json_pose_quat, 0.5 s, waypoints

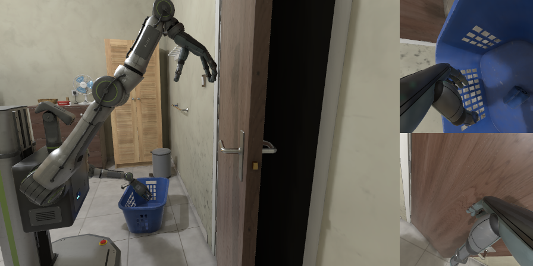R 651 -281 1237, 0 0 -100, 100 0 0, 114, tips 18 -13 147, 25 124 148, 5 125 149, -15 125 145, -33 123 122. L 447 710 244, 41 49 -76, -49 83 27, 76, tips 17 -9 148, 25 -103 149, 5 -102 149, -15 -103 145, -31 -97 132. Camera 442 -1113 1209, 26 94 -21, 96 -27 0
{"right": {"position": [0.651, -0.281, 1.237], "rotation": [0.000, -0.707, -0.707, 0.002], "gripper": 0.114, "thumb": [0.018, -0.013, 0.147], "index": [0.025, 0.124, 0.148], "middle": [0.005, 0.125, 0.149], "ring": [-0.015, 0.125, 0.145], "little": [-0.033, 0.123, 0.122]}, "left": {"position": [0.447, 0.710, 0.244], "rotation": [0.272, -0.203, 0.917, 0.209], "gripper": 0.076, "thumb": [0.017, -0.009, 0.148], "index": [0.025, -0.103, 0.149], "middle": [0.005, -0.102, 0.149], "ring": [-0.015, -0.103, 0.145], "little": [-0.031, -0.097, 0.132]}}

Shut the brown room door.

{"right": {"position": [0.654, -0.273, 1.250], "rotation": [-0.012, -0.690, -0.723, -0.031]}, "left": {"position": [0.448, 0.710, 0.271], "rotation": [0.275, -0.203, 0.919, 0.196], "thumb": [0.018, -0.009, 0.148], "ring": [-0.014, -0.104, 0.145], "little": [-0.033, -0.105, 0.130]}}
